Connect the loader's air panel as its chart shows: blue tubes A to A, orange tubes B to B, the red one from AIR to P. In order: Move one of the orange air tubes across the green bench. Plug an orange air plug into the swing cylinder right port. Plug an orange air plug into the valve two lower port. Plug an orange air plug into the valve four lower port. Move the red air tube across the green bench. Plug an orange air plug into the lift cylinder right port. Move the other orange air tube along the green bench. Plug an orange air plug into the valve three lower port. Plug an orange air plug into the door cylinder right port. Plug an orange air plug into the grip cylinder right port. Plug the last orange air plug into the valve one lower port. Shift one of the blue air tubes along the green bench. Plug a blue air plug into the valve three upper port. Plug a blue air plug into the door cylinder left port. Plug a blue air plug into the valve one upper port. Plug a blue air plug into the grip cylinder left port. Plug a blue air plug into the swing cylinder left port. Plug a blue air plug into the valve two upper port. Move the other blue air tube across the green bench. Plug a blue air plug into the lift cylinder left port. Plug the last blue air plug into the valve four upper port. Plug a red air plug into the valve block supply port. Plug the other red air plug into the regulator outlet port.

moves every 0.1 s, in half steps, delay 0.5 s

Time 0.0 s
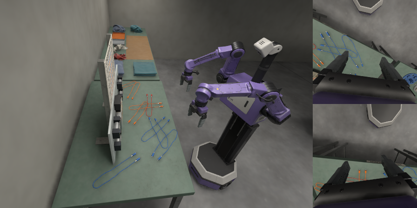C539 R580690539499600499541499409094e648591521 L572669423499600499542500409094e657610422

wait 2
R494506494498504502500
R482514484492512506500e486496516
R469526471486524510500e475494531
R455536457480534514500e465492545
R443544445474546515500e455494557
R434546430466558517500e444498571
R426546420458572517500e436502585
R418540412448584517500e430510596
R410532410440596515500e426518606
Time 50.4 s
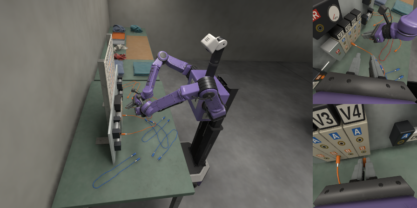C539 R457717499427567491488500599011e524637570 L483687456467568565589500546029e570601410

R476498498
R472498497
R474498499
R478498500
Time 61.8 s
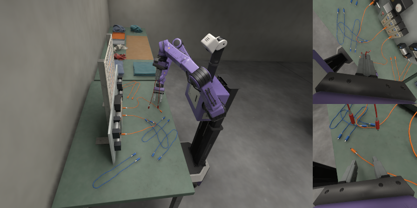C539 R520724528490567427401501514047e559619605 L516642491486597482421500562002e565599431

hold
hold
hold
hold
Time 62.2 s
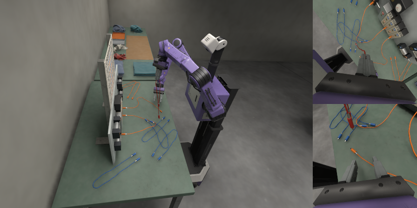C539 R520724528490567427401501514047e559619605 L516642491486597482421500562002e565599431

hold
hold
L512494456500496500500
L524488413500494500500
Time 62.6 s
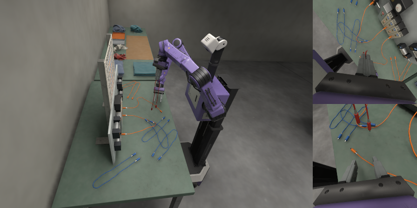C539 R520724528490567427401501514047e559619605 L516642491486597482421500562002e565599431

L536488374502492500500e546490386
L541494359500492500500e550500377
L541500357500490500500e553510378
L539502359498490500500e556516384
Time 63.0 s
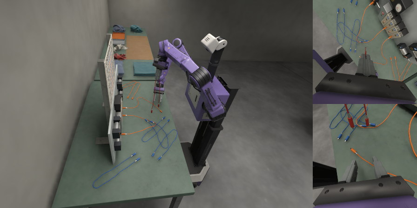C539 R520724528490567427401501514047e559619605 L516641490486597482421500561002e566599430

L536502360498490498500e561524391
L534504360498490498500e564532396
L527504355498490498500e563540404
L514504350498490498500e555546411
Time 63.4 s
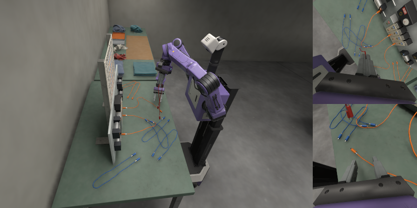C539 R520724527490567427401501514047e559619605 L522640469486597483418498557002e574599410

L493506352498490498500e541550422
L474508359498492500500
L449508368498492500500
L434508374498490500500
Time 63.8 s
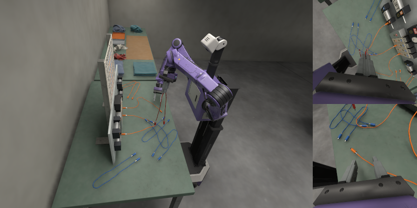C539 R520724528490567427401501514047e559619605 L527641446487597482415499553002e584603392

L424508376498490500500
L420508375498490500500
L416508372498492502500e464536487
L416506372498492502500e457534492
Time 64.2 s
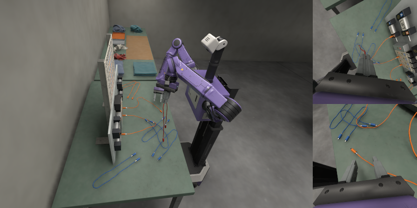C539 R520724527490567427401501514047e559619605 L524642423488598481413499549002e589612380

L416504374498492502500e451530501
L415502376498490502500e445524510
L415502378498490502500
L419504381498490502500
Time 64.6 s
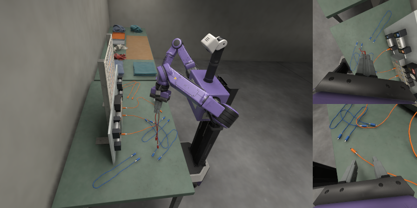C539 R520724528490567427401501514047e559619605 L511643403490598481410500544002e585617377

L434514386498490502500
L454526398498488502500
L492544423498486502500
L530560451498484502500
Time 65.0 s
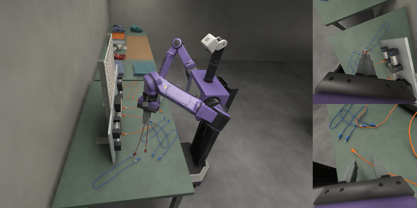C539 R520724527490567427401501514047e559619605 L497643383491598480408500539002e576621379

L572580477500482502500e579546427
L603596493500480500500
L624608503502480500500
L631612506502480498500
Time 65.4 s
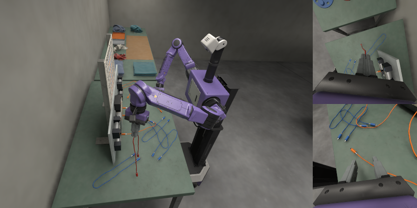C539 R520724528490567427401501514047e559619605 L488647366493598479405500533002e569625381

L633612507502480498500
L633610507503480496500
L631614506501480496500
L627622506501482496500
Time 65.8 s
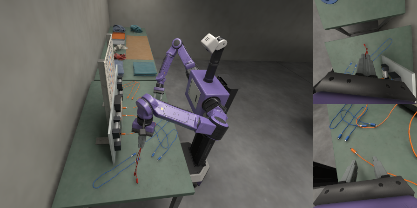C539 R520724528490567427401501514047e559618605 L502662363493597477403499522002e584633369

L621630506500484498500
L614634509500484498500
L608636512500484498500e601618535
L601638513500486498500e603610550
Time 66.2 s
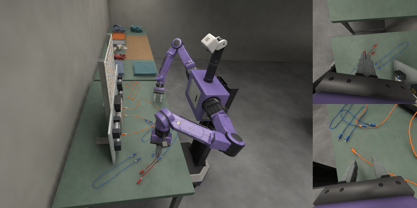C539 R520724528490567427401501514047e559619605 L523680364496597477401498511002e603650360

L592638511500486498500e596604561
L582634507500488498500e588602572
L572616505e577588576
L564592504e570562570
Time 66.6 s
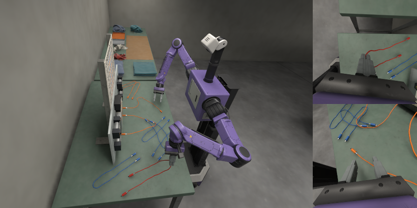C539 R520724527490567427401501514047e559618605 L542702365498597477400498502002e621672362

L557568502e561530556
L547548501e552506538
L531528500500498500500
hold
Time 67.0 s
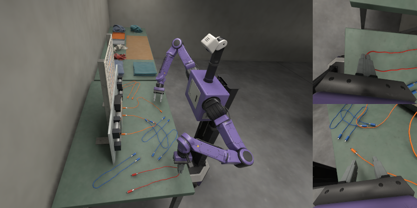C539 R520724527490567427401501514047e559618605 L556724366500597478400499495002e636689373

L504504499
hold
hold
hold
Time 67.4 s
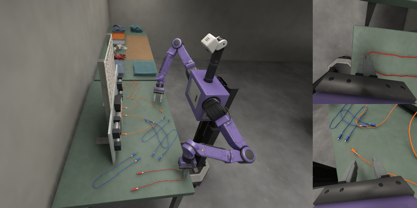C539 R520724528490567427401501514047e559619605 L565733367501597478400499495002e646693381

R507498503500492500500 L500500500500500500526
R515496507500482500500 L500498498
R526492515500468500500 L500482500
R537490521500456500500 L498464502
R544488525500448500500 L497444504
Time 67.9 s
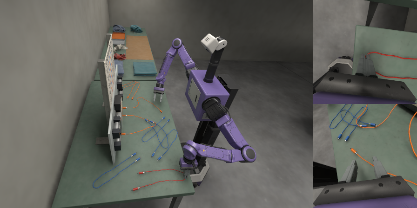C539 R520724528490567427401501514047e559619605 L565734366501597478400499494002e646693381

R546486525500446500500 L493430505498502500500
R539488522500454500500 L480424507494510499500e474460463
R530490516500464500500 L460422509488520498500e456460453
L435422512482532501500e437454445
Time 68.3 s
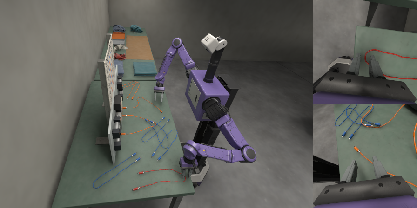C539 R524723529501567426400500499047e558615602 L565731366501597478400499494028e646692380

R507498503 L414420514475542501500e422446441
R502500502500496500500 L399420516471550505500
L395422517471552505500
L401430516472550507500
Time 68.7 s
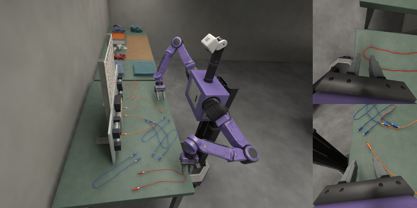C539 R531721532520567429404500473047e556612597 L562720367500597475400499499028e643685375

L414440514476544508500
L433454510482534509500
L454466508488524508500
L473480505493514505500
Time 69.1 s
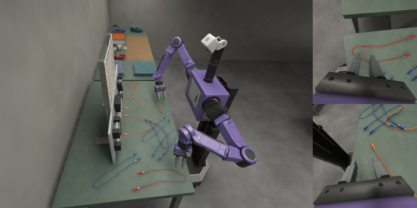C539 R532721533523567430405500468047e556612596 L547707370490592462403500524028e629676365

hold
hold
hold
hold
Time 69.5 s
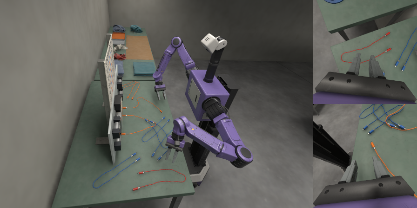C539 R532721533523567430405500468047e555612596 L535698371478586455410500544028e620669362

B500500501
B500500511
B500500529
R500500498 L502500498 B500500546
L503500495 B500500556
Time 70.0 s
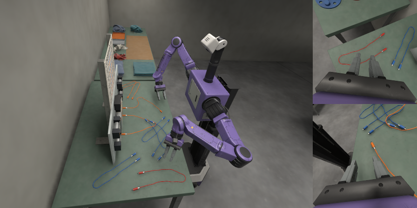C539 R532721533523567430405500468047e556612596 L534697372476586454412500547028e619669361

R501500496 B500500556
B500500546
B500500529
L499498504
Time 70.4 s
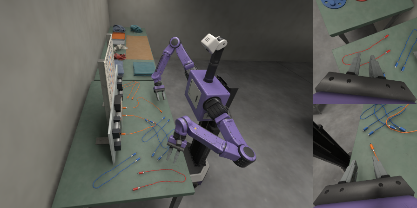C539 R529721527529567432408500461047e548612591 L543697366479585452408500540028e629669362

R500500504 L496500505
L497500503
hold
hold
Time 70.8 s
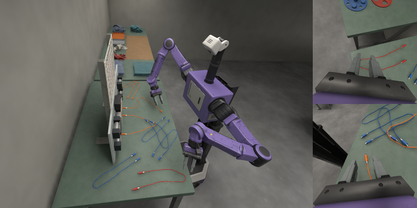C539 R526721514538567436414500449047e536612581 L562697356486586450404500527028e648669365

hold
hold
R506516490500500500482
R513532479
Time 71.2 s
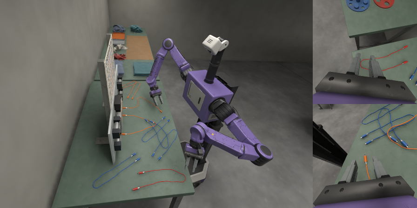C539 R526721514538567436414500449047e536612581 L562697357486586450404500527028e648669365

R521548470
R521554470
R517552475
R511546483
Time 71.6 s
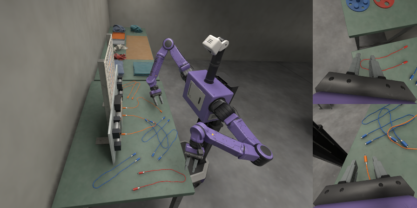C539 R526721514538567436414500449044e536612581 L562697357486586450404500527028e647669365

R506530492
R502516496500500500472
hold
hold
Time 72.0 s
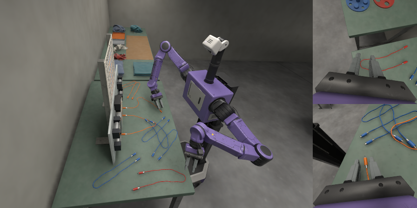C539 R530730509538567436414500449029e529619580 L562697357486586450404500527028e647669365

hold
hold
hold
R500500500
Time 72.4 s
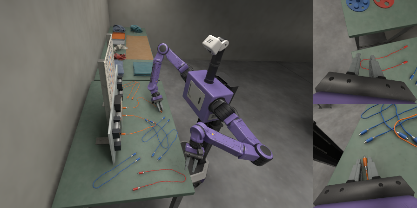C539 R530733508538567436414500449011e526622580 L562697357486586450404500527028e647669365

R500484500
R499464497
R493440486500508500500
R487428475500516500500
R479432463500524500500
R474446454500528500500
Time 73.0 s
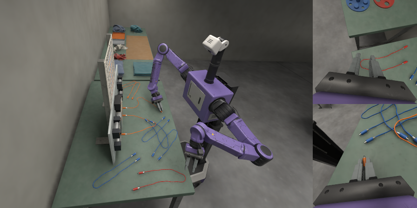C539 R530733508538567436414500449010e527622580 L562697357486586450404500527028e648669365

R469466450500530500500
R466482447500530500500
R463488443498530499500
R462488441498532499500
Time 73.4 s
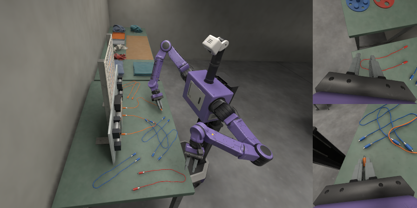C539 R528723505533568434411500455010e533614580 L562697357486586450404500527028e648669365

R454484424496540500500
R444478405494548500500
R436470384489558500500
R430462373487562501500
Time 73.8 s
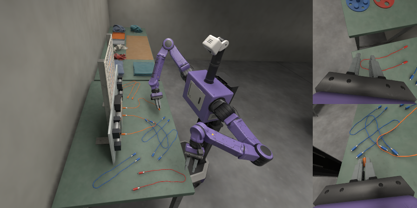C539 R522718496522568430404501471010e534613580 L562697357486586450404500527028e647669365

R428454372484564502500e436650529
R424446377483566504500
R421434378482572507500
R421424374482578507500
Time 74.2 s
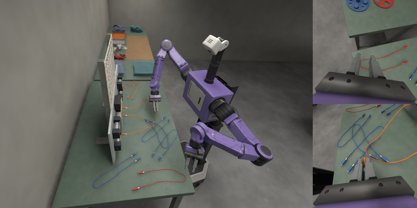C539 R513715482504566425400501495010e529619581 L562697357486586450404500527028e648669365

R428414372484584506500
R434408377490588504500
R444414396497584501500
R452424419502578496500
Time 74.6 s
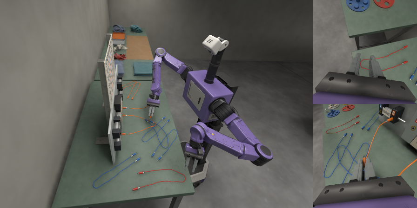C539 R503709464480561423403500525010e521635583 L562697357486586450404500527028e648669365

R463442443505564493500
R472454462506552492500
R482466482506540490500
R487472495505532487500
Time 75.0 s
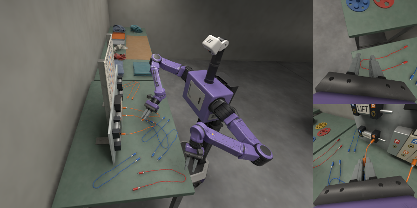C539 R489694443442556441429500570010e511638555 L562697357486586450404500527028e647669365

R487476499506528485500
R484478498506526485500
R476480484504528491500
R465484470502530494500
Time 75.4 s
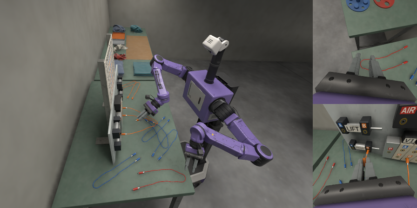C539 R483686436429560464455501589010e514632536 L562697357486586450404500527028e647669365

R448488459501530498500
R434496455500530500500
R433504463499522502500
R443508476
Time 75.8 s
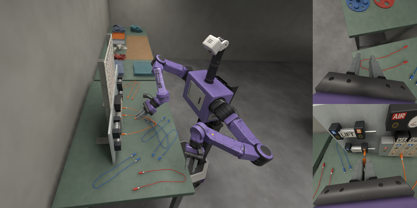C539 R481682436429567477470501595010e516629530 L562697357486585450404500527028e647669365

R463508489
hold
hold
R497500501
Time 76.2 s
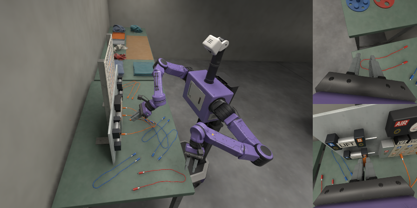C539 R472681429427568490486500599010e520632517 L562697357486586450404500527028e648669365

hold
hold
hold
R493502497
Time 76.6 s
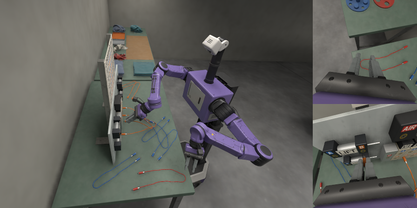C539 R467682428426567491488501599010e521635514 L562697357486586450404500527028e647669365

R485502494
R482504492
R481502494
R482500497
R484498498
R482498497
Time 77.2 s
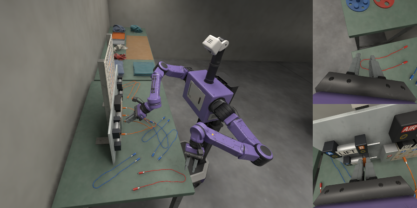C539 R466682428426567491488501599010e521635514 L562697357486586450404500527028e648669365

R480500496
R476500496
R472500495
R472500495
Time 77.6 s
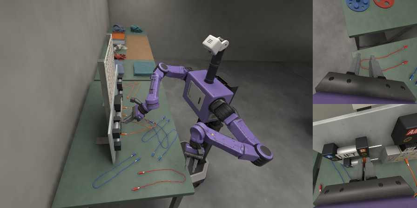C539 R463683427426567491488500599010e521637513 L562697357486586450404500527028e648669365

R477500497
R492500499
R500500500
R503502499
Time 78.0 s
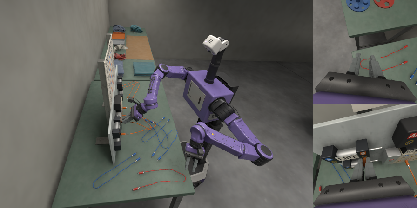C539 R462683426427568491488500599010e521638512 L562697357486585450404500527028e648669365

hold
hold
hold
R501500498501500498518
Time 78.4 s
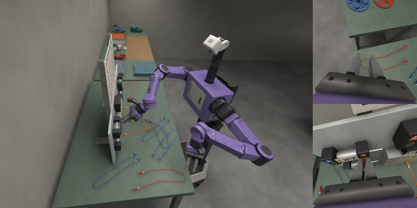C539 R460683426427568491488500599010e521638512 L562697357486585450404500527028e648669365

hold
hold
hold
R500500500
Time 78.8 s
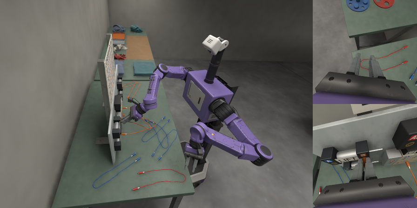C539 R460683426426567491488501599010e521638512 L562697357486586450404500527028e647669365

hold
R501498503
R512486503
R526472505
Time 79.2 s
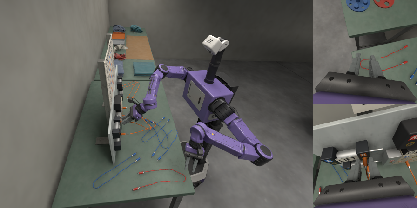C539 R461683426427567491488500599028e521638511 L562697357486586450404500527028e648669365

R541458506
R550454510
R547460522
R538474538499500497500
